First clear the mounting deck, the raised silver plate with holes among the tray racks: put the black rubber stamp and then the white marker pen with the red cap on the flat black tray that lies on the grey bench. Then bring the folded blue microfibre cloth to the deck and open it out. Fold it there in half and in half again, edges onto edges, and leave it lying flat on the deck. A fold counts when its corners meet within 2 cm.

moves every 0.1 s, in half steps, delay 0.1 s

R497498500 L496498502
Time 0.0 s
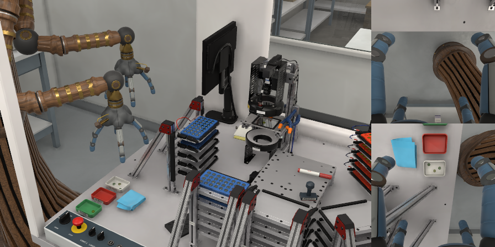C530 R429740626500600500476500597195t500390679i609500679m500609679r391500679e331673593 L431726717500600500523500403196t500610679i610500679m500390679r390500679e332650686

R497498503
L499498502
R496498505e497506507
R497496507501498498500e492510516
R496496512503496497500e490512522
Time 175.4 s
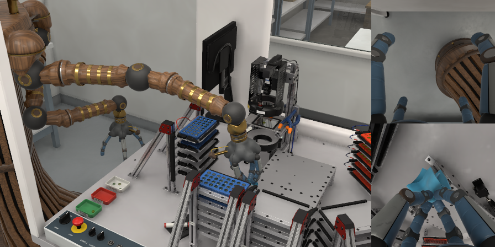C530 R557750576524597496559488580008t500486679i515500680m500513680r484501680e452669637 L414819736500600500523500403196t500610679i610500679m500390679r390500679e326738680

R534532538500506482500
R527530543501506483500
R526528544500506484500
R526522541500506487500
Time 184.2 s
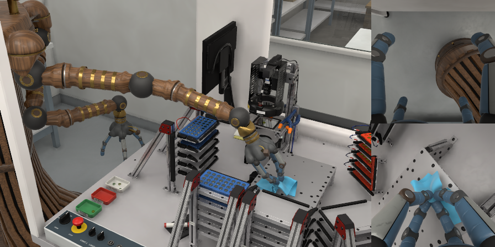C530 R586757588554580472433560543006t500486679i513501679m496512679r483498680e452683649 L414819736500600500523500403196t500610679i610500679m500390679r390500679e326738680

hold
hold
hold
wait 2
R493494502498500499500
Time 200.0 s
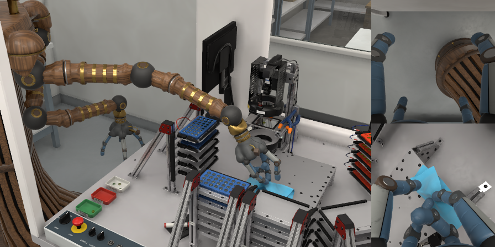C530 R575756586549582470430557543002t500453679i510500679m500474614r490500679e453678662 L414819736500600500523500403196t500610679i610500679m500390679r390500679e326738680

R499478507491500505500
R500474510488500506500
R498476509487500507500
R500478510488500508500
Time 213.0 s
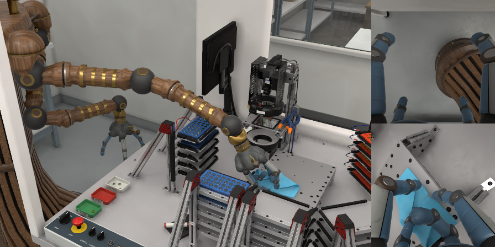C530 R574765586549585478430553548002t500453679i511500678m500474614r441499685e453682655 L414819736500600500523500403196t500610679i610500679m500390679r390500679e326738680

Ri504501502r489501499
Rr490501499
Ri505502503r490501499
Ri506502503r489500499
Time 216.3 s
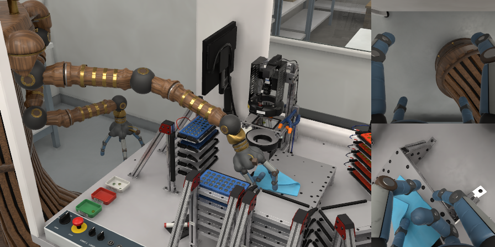C530 R572764582547583469429556542002t500453679i512500679m500474614r402500679e452683659 L414819736500600500523500403196t500610679i610500679m500390679r390500679e326738680

R477496468
R479496472
R484496482
hold
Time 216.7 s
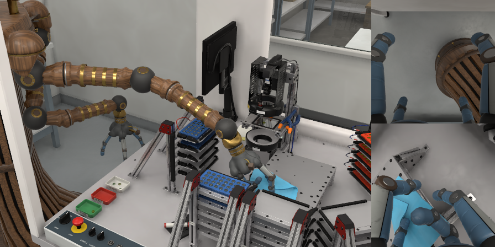C530 R567764574547583469429556542002t500453679i512500679m500474614r402500679e453681657 L414819736500600500523500403196t500610679i610500679m500390679r390500679e326738680

hold
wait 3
R497498500
hold
R497496500
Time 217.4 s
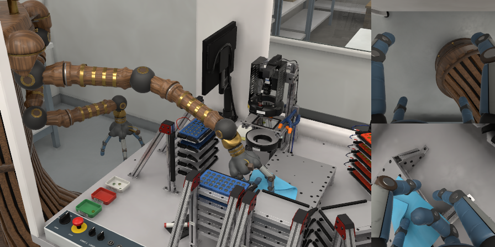C530 R567764574546583469429556542002t500453679i512500679m500474614r402500679e453681657 L414819736500600500523500403196t500610679i610500679m500390679r390500679e326738680

hold
hold
R506492502497500497500
R516488503495500493500
R526490503496500492500
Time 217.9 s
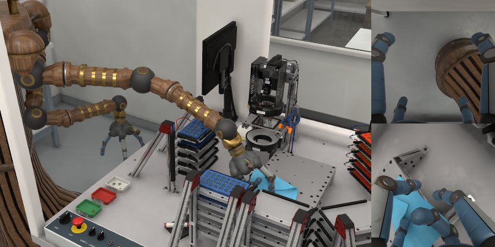C530 R568764574547582468429557542002t500453679i512500679m500474614r402500679e453682657 L414819736500600500523500403196t500610679i610500679m500390679r390500679e326738680

R530494504496500492500
R532494502498500493500
R533490506499500492500
R532486508502500491500
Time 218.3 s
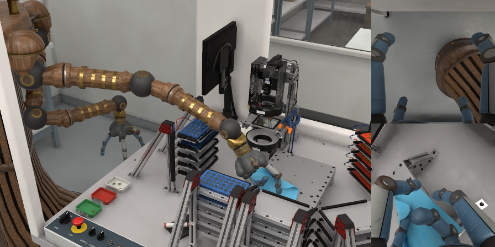C530 R574763574551579467432561541002t500453679i512500679m500474614r402500679e452685652 L414819736500600500523500403196t500610679i610500679m500390679r390500679e326738680

R532486511505500491500
R529484508506500489500
R527484511509498489500
R523480513509498489500
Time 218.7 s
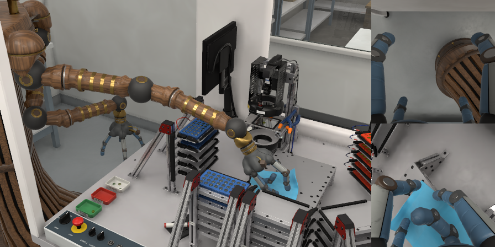C530 R583761575555577468436564542002t500453679i512500679m500474614r402500679e452687644 L414819736500600500523500403196t500610679i610500679m500390679r390500679e326738680

R517482511508500491500
R508488509505500494500
hold
hold
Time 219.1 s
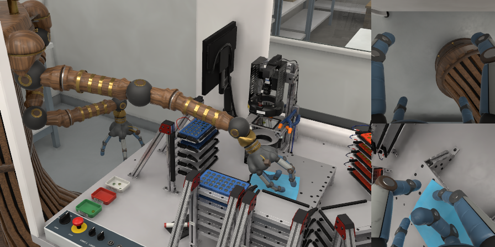C530 R589758578560575472440565546002t500453679i512500679m500474614r402500679e451687637 L414819736500600500523500403196t500610679i610500679m500390679r390500679e326738680

hold
hold
hold
R492494504
R489494504
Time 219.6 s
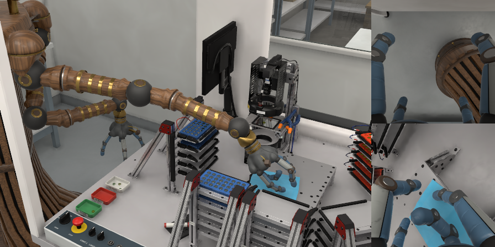C530 R589758578560575473440565546002t500453679i512500679m500474614r402500679e451687637 L414819736500600500523500403196t500610679i610500679m500390679r390500679e326738680

hold
hold
hold
hold
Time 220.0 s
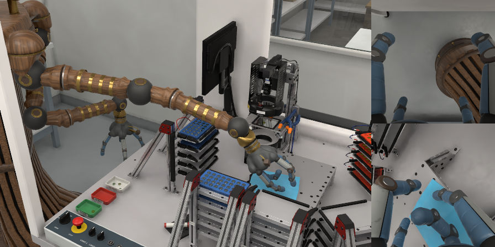C530 R589758578561575473440565546002t500453679i512500679m500474614r402500679e451686639 L414819736500600500523500403196t500610679i610500679m500390679r390500679e326738680

Rt500479502r515500503
Rt500477503
Rt500477501r515500502
Rt500477499r515500501
Rt500477498r515500501
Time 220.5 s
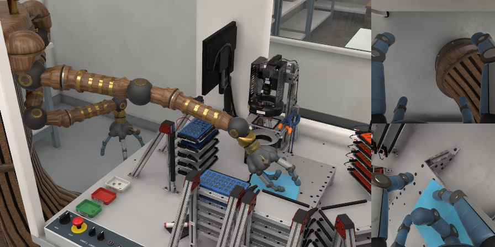C530 R589758578560575473440565546025t500430681i512500679m500474614r416500681e451686639 L414819736500600500523500403196t500610679i610500679m500390679r390500679e326738680

Rt500481498r515500500
Rt500487498r515500499
Rt500490499r515500499
Rt500492499r514500498
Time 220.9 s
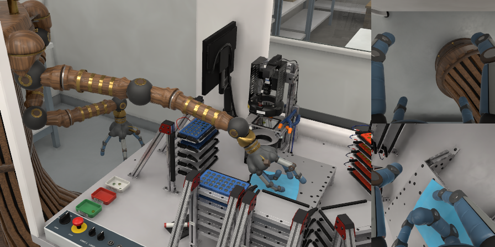C530 R589758578560575473440565546050t500404679i512500679m500474614r435500682e451686639 L414819736500600500523500403196t500610679i610500679m500390679r390500679e326738680

Rt500493500r511500498
Rt500493499
Rt500493499
R492494504500498500500t500492499
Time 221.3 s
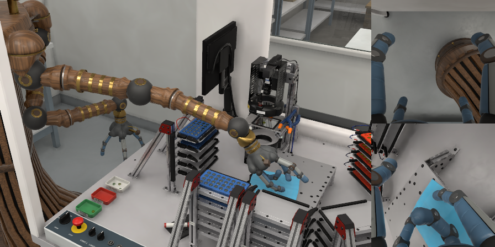C530 R589758578560575473440565546061t500394678i512500679m500474614r449500679e451686639 L414819736500600500523500403196t500610679i610500679m500390679r390500679e326738680

R491492505496494502500t500493499
R488490508491488505500t500492498
R483486512487480510500t500490496
R481482513484474510500t500490496
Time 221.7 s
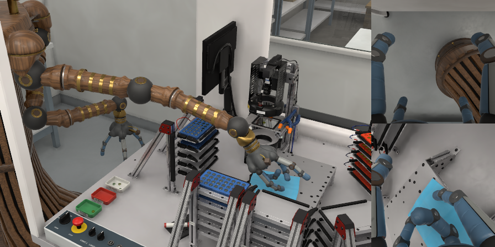C530 R588757579560575474436565541071t500384677i512500679m500474614r450500679e452685641 L414819736500600500523500403196t500610679i610500679m500390679r390500679e326738680

R480480512481472510500t500493497
R481484513480472512500
R483484512480472512500
R483482512480472512500
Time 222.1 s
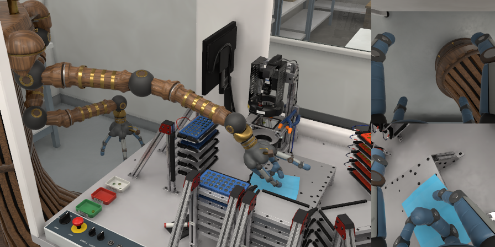C530 R585755581559577476425563517081t500373672i512500679m500474614r450500679e453681648 L414819736500600500523500403196t500610679i610500679m500390679r390500679e326738680

R481482513481472513500
R481482513481472513500
R483482512480474512500
R483484512480474512500
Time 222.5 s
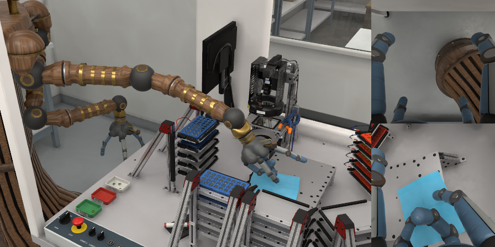C530 R582752583557579477418556491081t500373672i512500679m500474614r450500679e453677653 L414819736500600500523500403196t500610679i610500679m500390679r390500679e326738680

R481486513480472512500
R483486515481472513500e499488507 Le504498501
R483490515483472512500
R481496518481470510500
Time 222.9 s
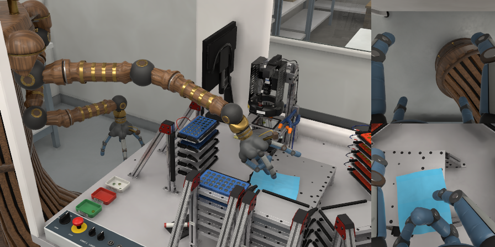C530 R579749586555580477418545465081t500373672i512500679m500474614r450500679e453673658 L414819736500600500523500403196t500610679i610500679m500390679r390500679e326738680

R478504521482470509500
R478506521482470509500
R480508522482470509500
R480508522484470510500
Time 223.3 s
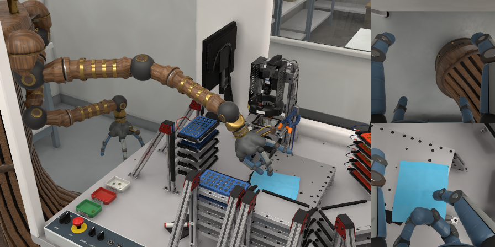C530 R575750590554581478427533441081t500373672i512500679m500474614r450500679e452670664 L414819736500600500523500403196t500610679i610500679m500390679r390500679e326738680

R478508521484470510500
R478508521482470509500
R480508522482470509500
R480508522484470510500
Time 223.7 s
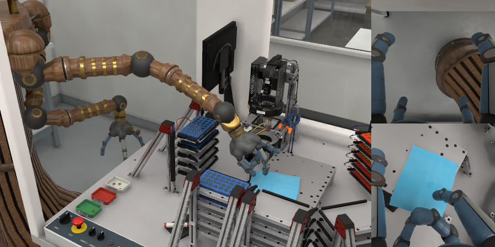C530 R571753594553582480441519422081t500373672i512500679m500474614r450500679e452669670 L414819736500600500523500403196t500610679i610500679m500390679r390500679e326738680

R479508519484470510500
R481508520484472507500
R483504517488478506500
R488502511491486505500
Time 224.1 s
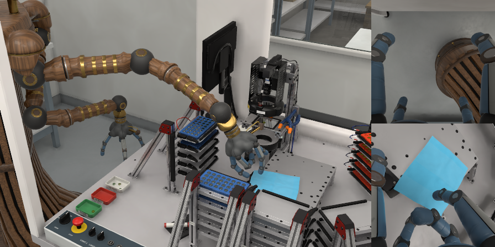C530 R567755599552583482460505408081t500373672i512500679m500474614r450500679e451668675 L414819736500600500523500403196t500610679i610500679m500390679r390500679e326738680

hold
R497498503499498502500
R496496502
hold
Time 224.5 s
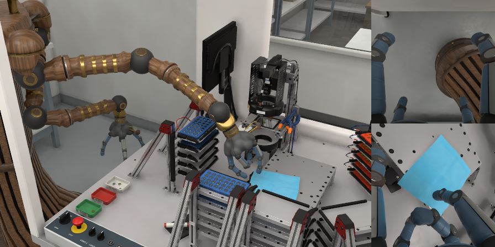C530 R566756600551584481466500406081t500373672i512500679m500474614r450500679e450669676 L414819736500600500523500403196t500610679i610500679m500390679r390500679e326738680

R496500502
R495514503
R493530505
R493534505
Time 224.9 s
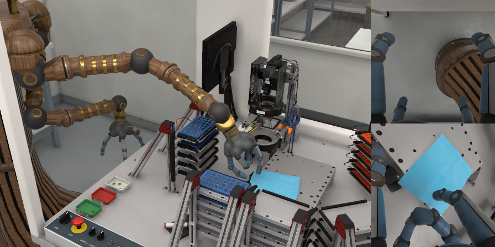C530 R565757600551584482466500406081t500373672i512500679m500474614r450500679e450669677 L414819736500600500523500403196t500610679i610500679m500390679r390500679e326738680

R495530503
R495522503
R492516504
R487508507
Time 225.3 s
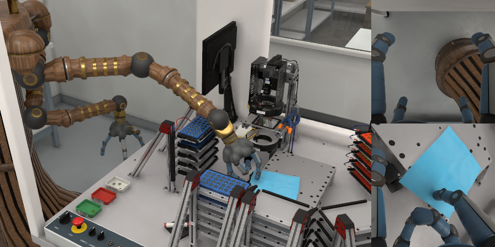C530 R565765601551584482466500406081t500373672i512500679m500474614r450500679e451673677 L414819736500600500523500403196t500610679i610500679m500390679r390500679e326738680

R482500509
R486496504
hold
R497498500
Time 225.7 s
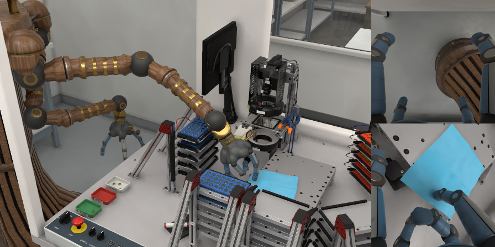C530 R562766602551584482466500406081t500373672i512500679m500474614r450500679e450673679 L414819736500600500523500403196t500610679i610500679m500390679r390500679e326738680

hold
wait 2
R499496502
R502498501
R500498500
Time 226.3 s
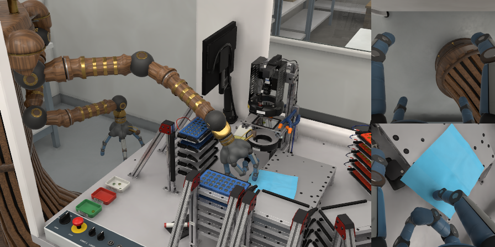C530 R563766602551584482466500406081t500373672i512500679m500474614r450500679e450673679 L414819736500600500523500403196t500610679i610500679m500390679r390500679e326738680

hold
hold
Rr508500500
Rr506500502
Rr506500502
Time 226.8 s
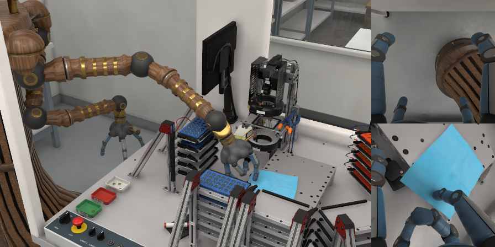C530 R563766602551584482466500406081t500373672i512500679m500474614r452500679e450673678 L414819736500600500523500403196t500610679i610500679m500390679r390500679e326738680

Rr506500501
Rr506500501
Rr506500501
Rr506500501
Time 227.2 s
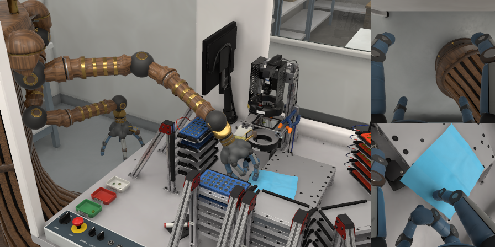C530 R563766602551584482466500406081t500373672i512500679m500474614r460500681e450673678 L414819736500600500523500403196t500610679i610500679m500390679r390500679e326738680

Rr506500501
Rr506500501
Rr506500501
Rr506500500
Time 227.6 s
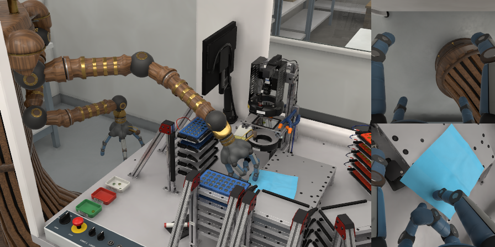C530 R563766602551584482466500406081t500373672i512500679m500474614r466500683e450673678 L414819736500600500523500403196t500610679i610500679m500390679r390500679e326738680

Rr506500500
Ri489500494r506500497
Ri487500492r514500494
Ri487500492r514500494
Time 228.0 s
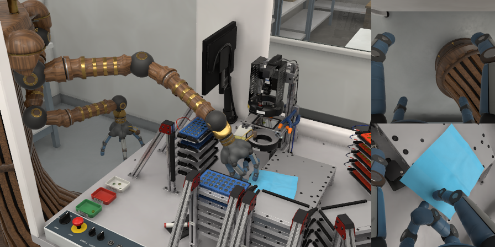C530 R563766602551584482466500406081t500373672i510500678m500474614r473500683e450673678 L414819736500600500523500403196t500610679i610500679m500390679r390500679e326738680

Ri487500491r514500493
Ri488500491r513500493
Rr513500493
Rr513500493
hold
hold
Rr513500493
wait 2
Ri511500505r507500499
hold
Ri511500505r508500498
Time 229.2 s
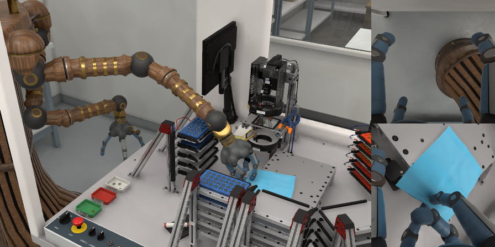C530 R563766602551584482466500406081t500373672i504500674m500474614r483500679e450673678 L414819736500600500523500403196t500610679i610500679m500390679r390500679e326738680

Rr510500496
Rr509500496
hold
hold
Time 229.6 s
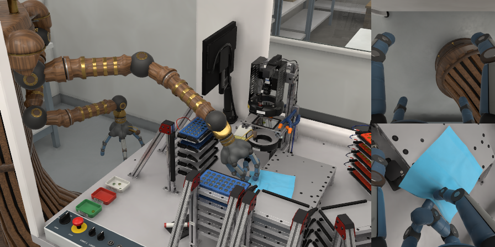C530 R563767602551584482466500406081t500373672i515500679m500474614r492500677e450673678 L414819736500600500523500403196t500610679i610500679m500390679r390500679e326738680

hold
hold
Ri487500493r513500492
hold
Ri487500493r513500492
Ri487500493
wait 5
R488486506502500504500
R477476510504500508500
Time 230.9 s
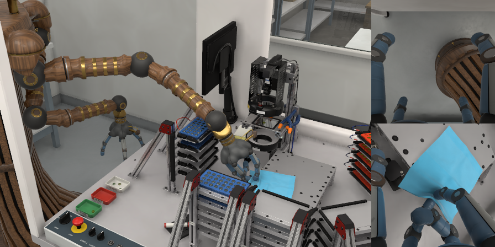C530 R563766602551584482466500406081t500373672i515500679m500474614r494500676e450673678 L414819736500600500523500403196t500610679i610500679m500390679r390500679e326738680

R473470511504500511500
R473472511504500511500
R477474510506500512500
R479476506506500512500
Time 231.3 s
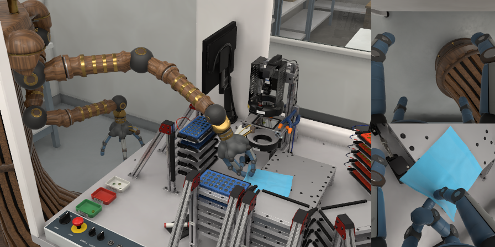C530 R558762604545588484467500406081t500373672i515500679m500474614r494500676e450669680 L414819736500600500523500403196t500610679i610500679m500390679r390500679e326738680

R481476505504500514500
R481478508504500514500
R484478507504500511500
R487482507504500508500i487500493
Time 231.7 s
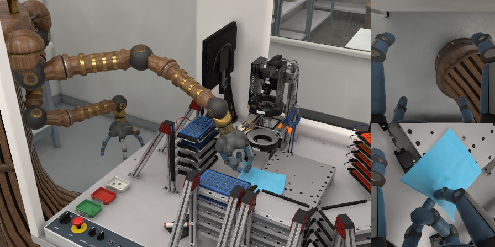C530 R554757605536592487467500406081t500373672i515500679m500474614r494500676e450665679 L414819736500600500523500403196t500610679i610500679m500390679r390500679e326738680

R491488505
R494494501500500503500
R497496500
hold
